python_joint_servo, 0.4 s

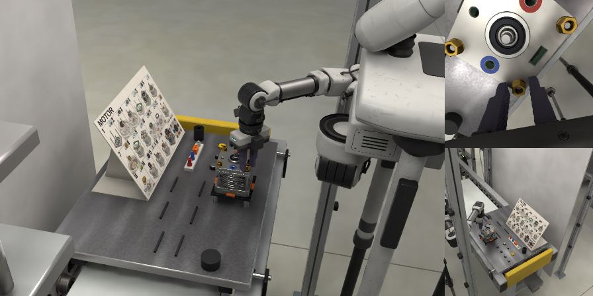R joints 99 98 -76 143 -74 91 84, 494 -120 157, 0 0 -100, -61 -79 0, 25. Torso joints 685. Base. Camera 281 991 965, 21 -80 -56, -96 -28 3
arm.servo_j([1.720, 1.717, -1.324, 2.504, -1.285, 1.596, 1.467])
arm.gripper.move(0.025)
torso.move(0.685)
base.move(0.000, 0.000, 0.000)

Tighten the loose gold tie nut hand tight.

arm.servo_j([1.695, 1.623, -1.297, 2.504, -1.315, 1.690, 0.528])
